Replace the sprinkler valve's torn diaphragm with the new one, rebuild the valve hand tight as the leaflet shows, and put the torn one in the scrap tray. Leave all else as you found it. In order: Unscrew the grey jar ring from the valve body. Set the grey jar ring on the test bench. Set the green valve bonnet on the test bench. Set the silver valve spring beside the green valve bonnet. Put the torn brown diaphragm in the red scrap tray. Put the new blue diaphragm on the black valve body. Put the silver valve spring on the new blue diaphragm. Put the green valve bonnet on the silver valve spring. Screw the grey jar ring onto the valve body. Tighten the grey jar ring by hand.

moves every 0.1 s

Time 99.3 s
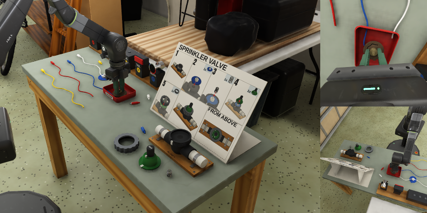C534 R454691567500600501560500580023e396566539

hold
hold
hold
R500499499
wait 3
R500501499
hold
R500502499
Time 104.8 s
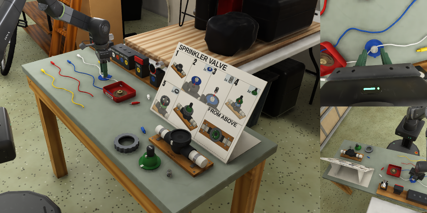C534 R432689607500600500464500593034e381571558

R499506500
R499505500
R499505500
R499505499500501500500
hold
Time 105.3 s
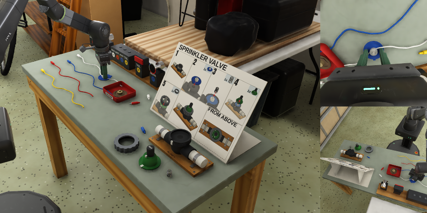C534 R432693608500600500464500593034e381573560

hold
hold
R499499499500500500494
hold
hold
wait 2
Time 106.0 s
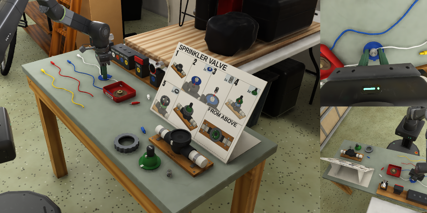C534 R432693608500600500464500593028e381573560

R500499499500500500494
hold
R500499499500500499494
hold
R499499499501500500494
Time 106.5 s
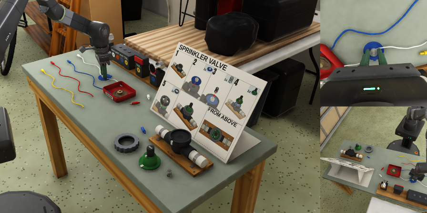C534 R432693608500600500464500593023e381573560

hold
hold
hold
R500497498
R500495498
R500493499
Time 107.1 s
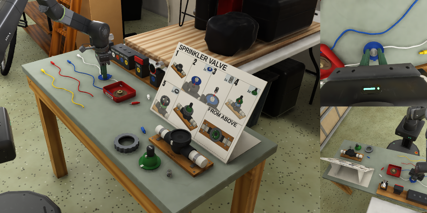C534 R432692607500600501464500593023e381572559

R499492499
R500492499
R500493499
hold
hold
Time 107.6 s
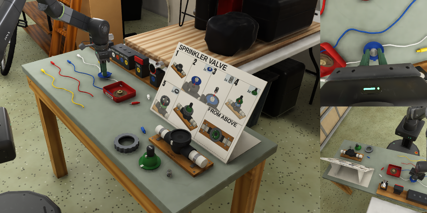C534 R432689607500600501464500593023e380571558

hold
R500494499
R500489499
R499484499
R499482499
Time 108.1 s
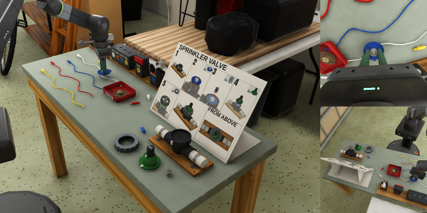C534 R432685608500600501464500593023e379569557

R500477498
R502473496500501500500
R506472489499505500500
R511473482500510500500
R515480475500514500500
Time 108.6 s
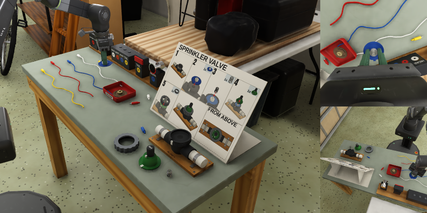C534 R435671602500600501474499597023e378562551

R518487470500517500500
R520494468500518500500
R520497467500519500500
R518498467500519500500
R517497467500519500500
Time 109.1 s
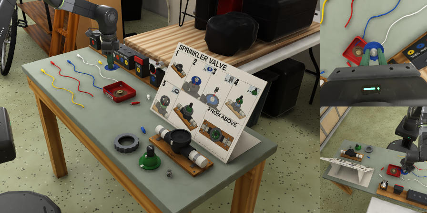C534 R445669586500600501508499600023e383558542

R518496467500518500500
R520496467499518500500
R520497467499519500500
R520497468500519500500
R520497468500519500500
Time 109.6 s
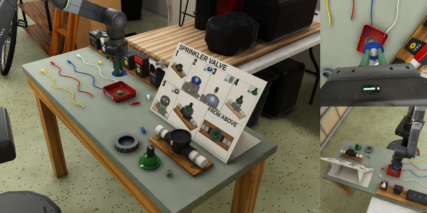C534 R456668569500600500542500591023e388556534

R520497467500519500500
R520498467500518500500
R519498467500518500500
R519497467500519500500
R519496466499519499500
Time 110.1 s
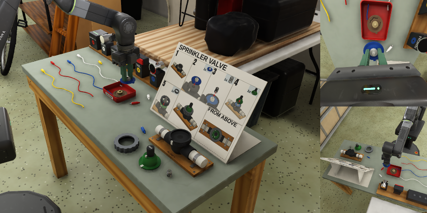C534 R467667551500600501570500571023e394556526

R519497466499519499500
R519498467500518500500
R519499467500518500500
R519498467500519500500
R518498468500519500500
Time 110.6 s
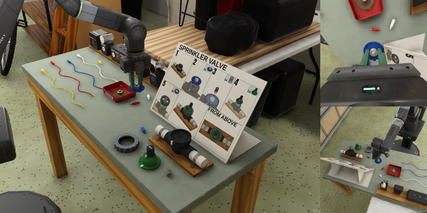C534 R477666533500600500590500543023e400557517

R519497469500519500500
R519497469500519500500
R519498468499518500500
R519498467499518500500
R519498467500519499500
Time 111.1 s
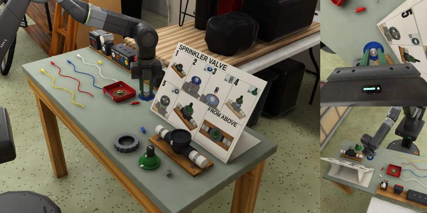C534 R488665516500600500600500509023e407560510

R519498467500519499500
R519498468500519500500
R519498468500518500500
R518498467500518500500
R518497467500519500500
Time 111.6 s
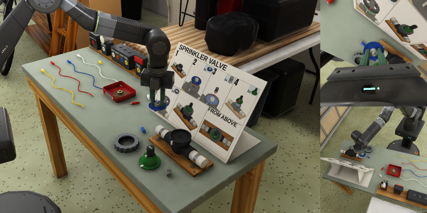C534 R498664499500600501597501475023e413565501

R518498468499519500500
R518498468499519499500
R518498468500519499500
R519497467500518500500
R519498468500518500500
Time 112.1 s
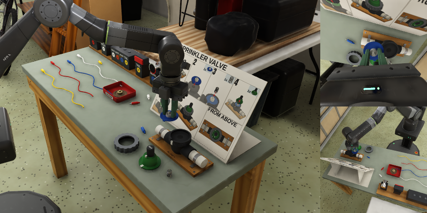C534 R508664481500600500582501443023e421573493

R519498470500518500500
R518499474500517500500
R514505479500514500500
R509512484499511499500
R504515492499507499500
